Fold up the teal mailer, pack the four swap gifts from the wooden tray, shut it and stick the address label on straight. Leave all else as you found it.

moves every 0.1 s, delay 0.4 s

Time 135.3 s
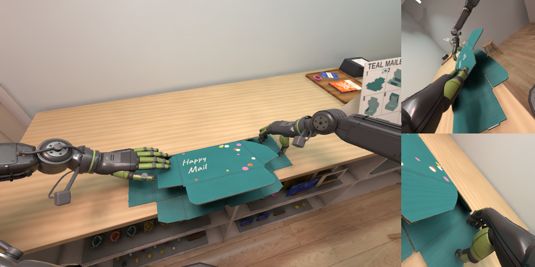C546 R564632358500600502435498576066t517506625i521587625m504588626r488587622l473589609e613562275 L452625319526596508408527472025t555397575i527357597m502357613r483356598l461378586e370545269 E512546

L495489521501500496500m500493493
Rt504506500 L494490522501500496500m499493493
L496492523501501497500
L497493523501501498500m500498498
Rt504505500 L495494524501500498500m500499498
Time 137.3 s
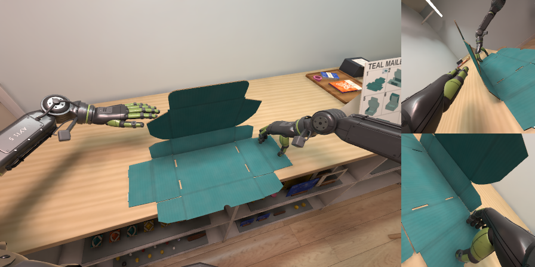C546 R564632358499600502436498577067t516506625i521587625m504588626r488587622l473589609e613561275 L441613358541590513414543474030t555397575i526357597m504347601r483355597l460377585e378583278 E512546

R506494491t501518499i499490500m500495499r500495500l500496500
R507488490t502529496i499483499m500490499l499499499
R507483491t502527494i500484498m500489499r500495500l499498498
R507483491t499490501i500503500m500497500l499500499
R507484492m500501501l499500498
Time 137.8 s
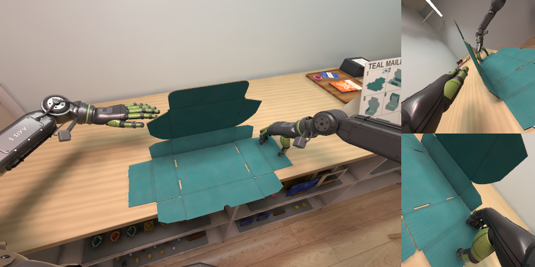C546 R565632356499600501435498576059t515511624i521584625m504586625r488586622l473584610e613561274 L441613358541590513414543474030t555397575i526357597m504347601r483355597l460377585e377583278 E512546

R504490495i500509501
R502496498
hold
hold
hold
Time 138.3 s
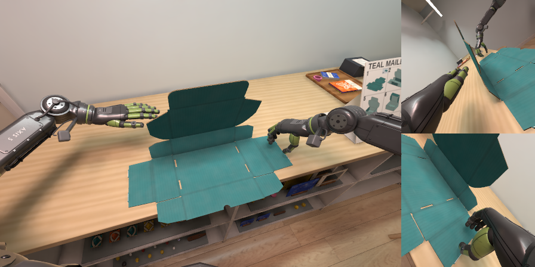C546 R568624352498600503436497577045t515518624i521578625m504579625r488580622l472581610e618558268 L441613358541590513414543474030t555397575i526357597m504347601r483355597l460377585e377583278 E512546

L501499501 B500499501
R501499499 L502499504 B498497504
R503499500500501500500 L503499506500501500500 B497495507
R504499499500502500500 L504498507500502500500 B496493510
R504499499501503500500 L505498509500503500500 B495491512
R504499500501503500500 L505498512500503500500 B494490514
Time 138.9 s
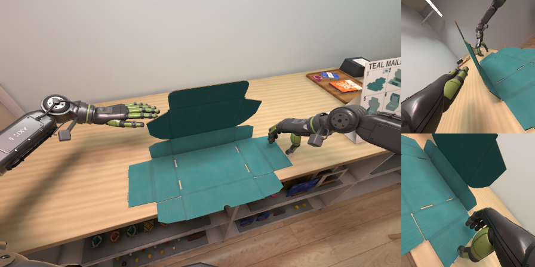C546 R568624352498600502436497577050t515514624i521579625m504579625r488580622l472582609e618558268 L441613358541590513414543474030t555397575i526357597m504347601r483355597l460377585e378583278 E512546

R505499500500503500500 L506498513500503500500 B493489515
R505500500500503500500 L506499515501503500500 B493488517
R505499499500504500500 L507499515501503500500 B493487518
R505499499500504500500 L508498516500503501500 B492487518
R505499500500503500500e500496501 L508499516500504501500 B492487517
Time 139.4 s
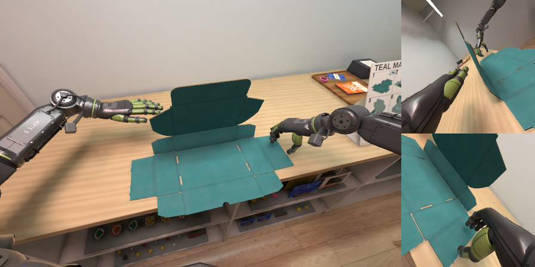C546 R570624352499600503439497579050t515514624i521579625m504579625r488580622l472582609e619557267 L443613364542590511413543477030t555397575i526357597m504347601r483355597l460377585e382586284 E512546

R505499500500503500500 L507498515500504500500 B492487517
R504498500500503500500 L507499513500503500500 B493488516
R504500499500503500500 L507499512501502500500 B494489515
R503499500500503500500 L505499511501502500500 B495490513
R503499500500502500500 L504499509500502500500 B495492511
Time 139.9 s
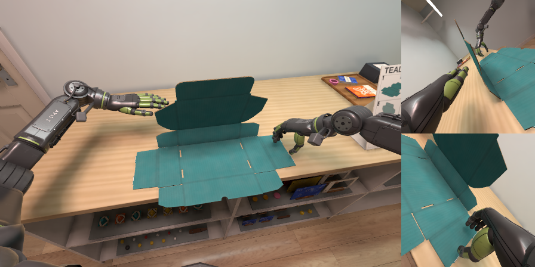C546 R572624353499600503444497583050t515514624i521579625m504579625r488580622l472582609e619557266 L446613373542590508411543483030t555397575i526357597m504346601r483355597l460377585e391588295 E512546

R502499499500502500500 L504499506500502500500 B496494508
L502499503 B498496506
R500498499
R500499500 L500499500
hold
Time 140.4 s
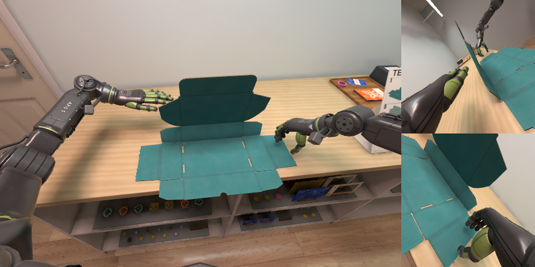C546 R574624353499600503448497586050t515514624i521579625m504579625r488580622l472582609e619556266 L449613380543590506411543488030t555397575i526357597m504346601r483355597l460377585e399587303 E512546

L500499499
hold
hold
hold
R500498497501500500500r500499500 L498498499
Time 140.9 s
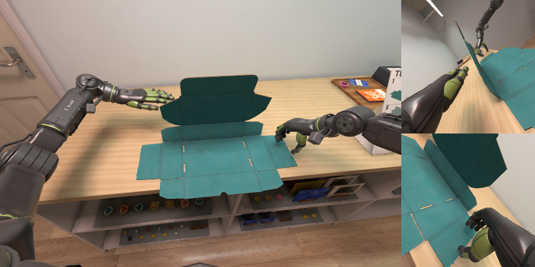C546 R574624353499600502449497586050t515514624i521579625m504579625r488580622l472582609e619556266 L450614381543590506411543488030t555397575i526357597m504346601r483355597l460377585e401586305 E512546

R499495487504501502500 L487497497500500501500
R497491475508502504500t500502500l500499500 L475495495500500502500
R496490470510502505500t500501500i500499500m500499500 L472494492500500502500
R494491471509501506500i500500501r500499500 L475494490499500502500
R493492472509501506500t500505500i500497500m500498500 L480496491499500503500
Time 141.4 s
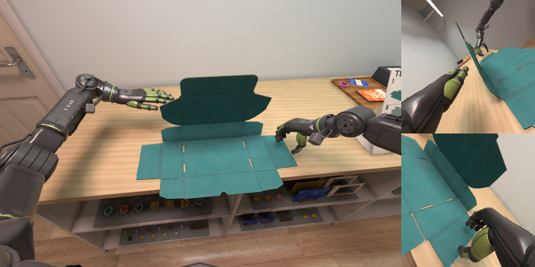C546 R574624352499600504450496586050t515514624i521579625m504579625r488580622l472582609e620556265 L449613381543590506411543489030t555397575i526357597m504346601r483355597l460377585e401586305 E512546

R492493474509502505500t500501500i500499500m500499500l500499500 L486498491499500503500
R491494475509502505500i500499500 L492499486499500504500
R490495476509502506500t500499500m500499500r500499500 L496499480500500506500
R489496476509502506500 L499498472500500506500
R488497477510501505500t500501500i500499500r500498500l500499500 L501498464499500506500
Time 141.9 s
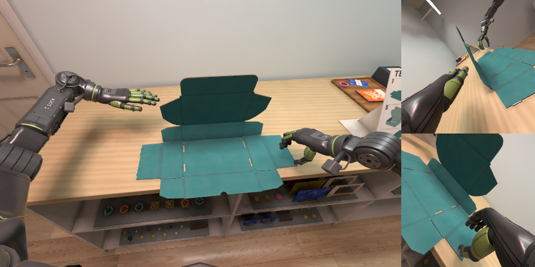C546 R571619338490597522454476585045t515517624i521577625m504578625r488579622l472581609e628557248 L436611377539592505409539488030t555397575i526357597m504346601r483355597l460377585e396583302 E512546

R488498478510501505500 L503497459499500506500
R488499479509502505500 L504497458499500506500
R488501480510503504500 L503498461499500506500
R488502482511504504500 L502499466499500505500
R485503481511504504500 L502499472499500505500
